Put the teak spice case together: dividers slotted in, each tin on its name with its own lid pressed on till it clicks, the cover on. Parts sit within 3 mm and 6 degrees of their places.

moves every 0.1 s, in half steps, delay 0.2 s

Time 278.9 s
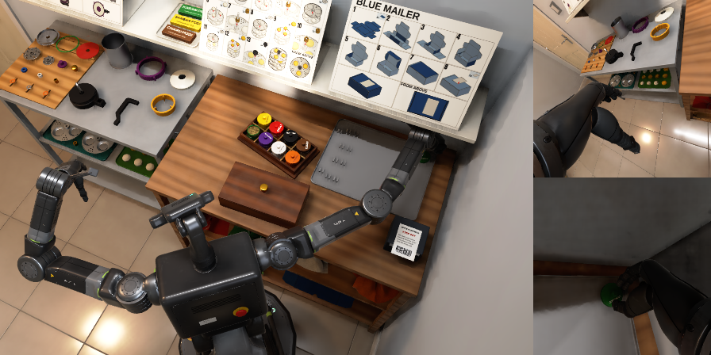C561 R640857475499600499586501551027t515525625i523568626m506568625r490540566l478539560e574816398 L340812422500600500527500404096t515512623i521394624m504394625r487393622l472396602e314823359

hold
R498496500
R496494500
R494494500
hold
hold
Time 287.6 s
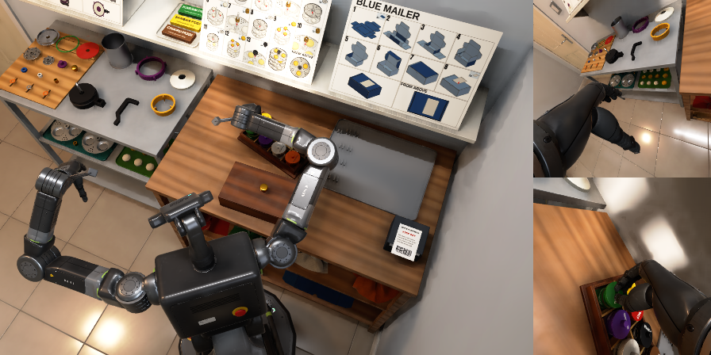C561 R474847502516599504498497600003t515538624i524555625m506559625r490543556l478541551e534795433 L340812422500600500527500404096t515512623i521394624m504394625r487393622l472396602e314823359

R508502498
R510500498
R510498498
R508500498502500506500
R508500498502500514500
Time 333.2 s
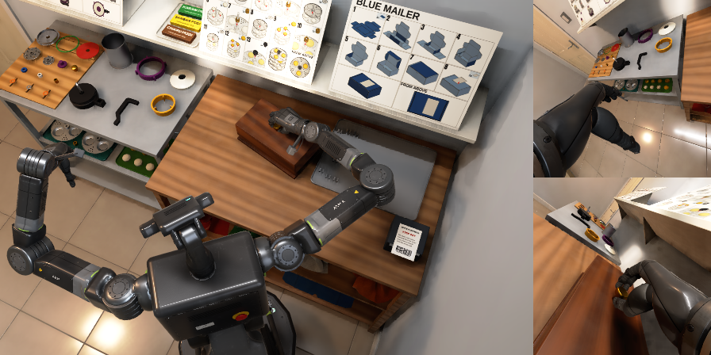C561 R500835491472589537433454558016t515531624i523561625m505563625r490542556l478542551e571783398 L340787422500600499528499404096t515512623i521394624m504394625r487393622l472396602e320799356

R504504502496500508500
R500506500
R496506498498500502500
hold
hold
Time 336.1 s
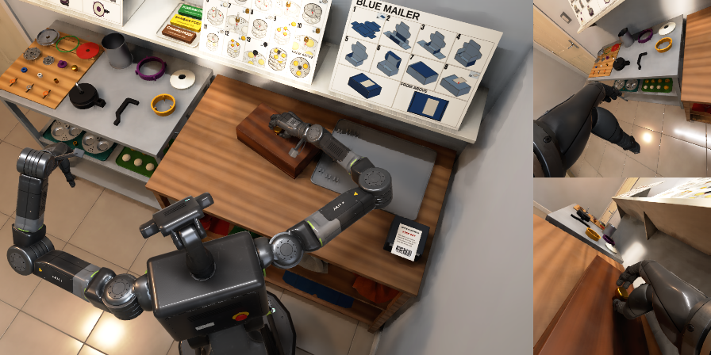C561 R500842492467588534435453560034t515524623i524572625m506574625r490541559l478540553e570788399 L340787422500600499528499404096t515512623i521394624m504394625r487393622l472396602e320799356

R500502496r500501503l500500502
R500494496t501490502r500500502
R500476496r500500502
R498456490l500500502
R491442474t500500501r500500501
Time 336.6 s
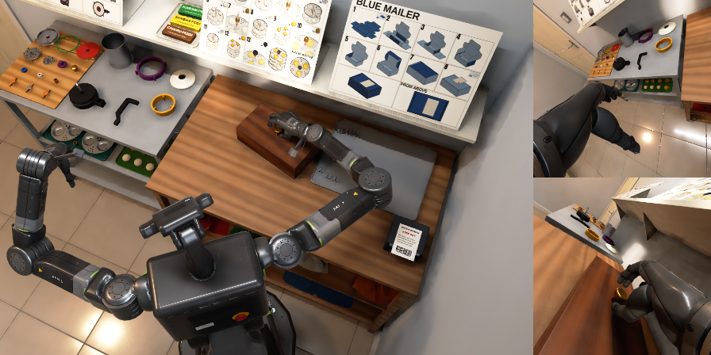C561 R499841492467588534435453560043t515517624i524575625m507574625r490540565l478540558e571787399 L340787422500600499528499404096t515512623i521394624m504394625r487393622l472396602e320799356

R481440453t500506499
R470438431t499507499l501499501e517464460
R464438419e521470453
R462442413e523492453
R462448415t500501500e523510457
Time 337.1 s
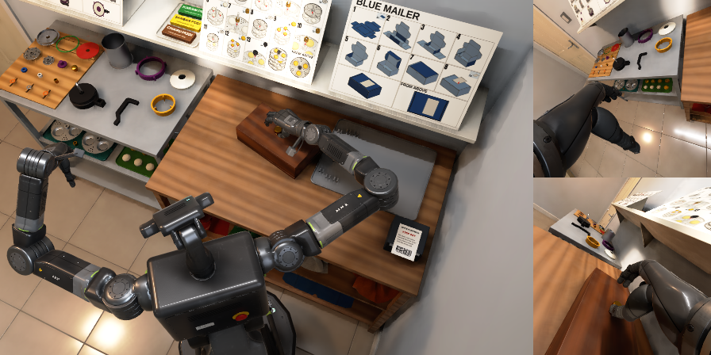C561 R495828482467588534435453560042t515517624i524575625m507574625r490540566l479539560e574779391 L340787422500600499528499404096t515512623i521394624m504394625r487393622l472396602e320799357

R468466427e519522467
R477484447
R487494470
hold
hold
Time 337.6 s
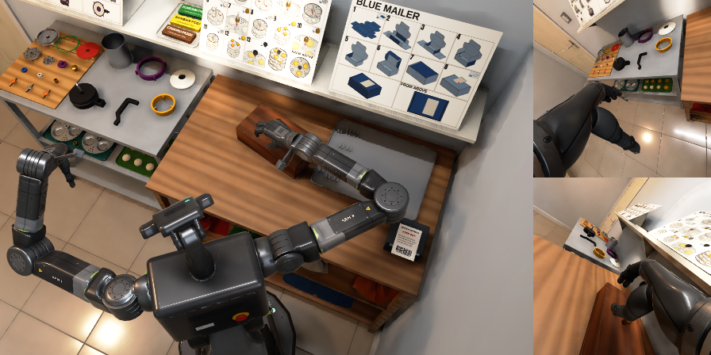C561 R487819465467588534435452560041t515518624i524575625m507574625r490540566l479539560e578784384 L340787422500600499528499404096t515512623i521394624m504394625r487393622l472396602e320799357

hold
hold
hold
R500498500
hold
hold
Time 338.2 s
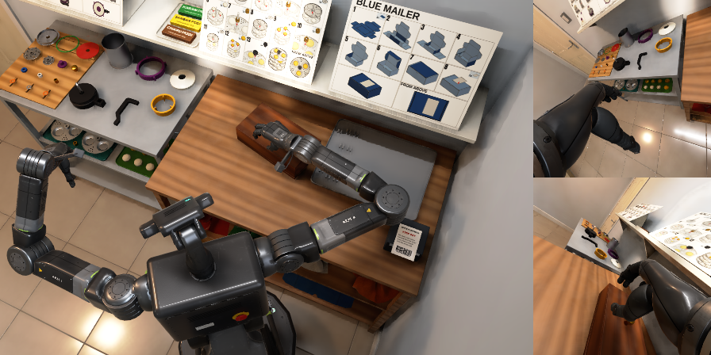C561 R487819464467588534435453560041t515518624i524575625m507574625r490540566l479539560e578784384 L340787422500600499528499404096t515512623i521394624m504394625r487393622l472396602e320799357

hold
hold
hold
hold
hold
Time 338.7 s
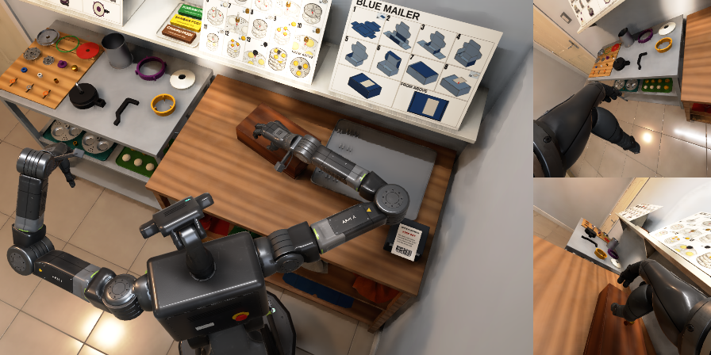C561 R487819465467588534435453560041t515518624i524575625m507574625r490540566l479539560e578784384 L340787422500600499528499404096t515512623i521394624m504394625r487393622l472396602e320799357

hold
hold
hold
hold
hold
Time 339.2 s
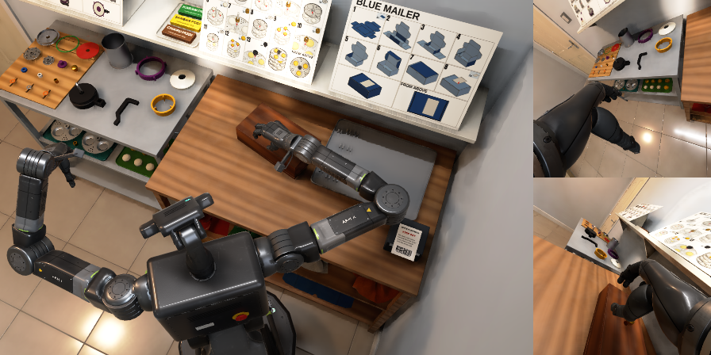C561 R487819465467588534435453560041t515518624i524575625m507574625r490540566l479539560e578784384 L340787422500600499528499404096t515512623i521394624m504394625r487393622l472396602e320799357

done
